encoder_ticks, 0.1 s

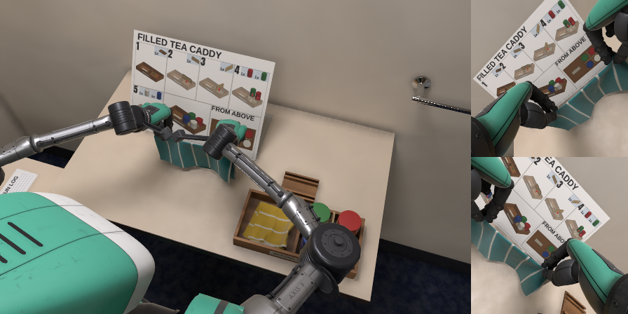R joints 82 33 -80 96 44 -70 59, 595 -51 130, 7 0 -100, 99 14 7, 0, tips 15 38 125, 24 49 125, 7 49 126, -10 43 56, -22 42 51. L joints 78 44 -75 101 45 -67 52, 593 123 130, 7 0 -100, -99 14 -7, 0, tips 15 -38 125, 24 -49 125, 6 -49 126, -10 -43 56, -22 -41 51. Torso joints 250. Base. Camera -45 -283 1072, 54 17 -82, 30 -95 0
2980,2422,1138,3136,2543,1254,2715,0,15,38,125,24,49,125,7,49,126,-10,43,56,-22,42,51,2934,2545,1194,3192,2565,1284,2638,0,15,-38,125,24,-49,125,6,-49,126,-10,-43,56,-22,-41,51,250,0,0,2048

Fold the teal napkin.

2981,2420,1137,3137,2539,1252,2716,0,16,52,120,22,43,123,6,43,123,-11,43,56,-21,42,51,2934,2545,1194,3192,2566,1284,2637,0,16,-52,120,22,-42,122,6,-41,122,-10,-42,56,-21,-41,52,250,0,0,2048
